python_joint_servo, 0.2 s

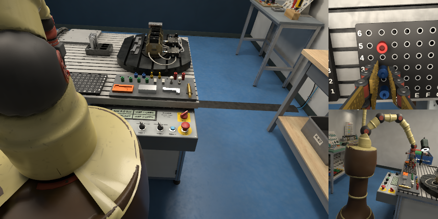R joints -14 42 30 72 0 36 27, 671 162 946, 0 0 -100, -23 -97 0, 18. Torso joints 410. Base. Camera -250 -154 1505, 72 -18 -67, -21 -98 4
arm.servo_j([-0.246, 0.737, 0.517, 1.257, 0.001, 0.623, 0.475])
arm.gripper.move(0.018)
torso.move(0.410)
base.move(0.000, 0.000, 0.000)

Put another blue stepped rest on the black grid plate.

arm.servo_j([-0.245, 0.742, 0.517, 1.254, 0.001, 0.622, 0.474])
arm.gripper.move(0.000)
